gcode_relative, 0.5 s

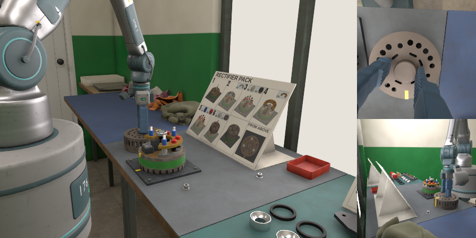R 301 422 73, -1 4 -100, -12 99 5, 51. Camera 328 -632 399, 10 96 -27, 99 -11 0

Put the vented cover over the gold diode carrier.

G91 G1 X0.5 Y-0.2 Z-5.3
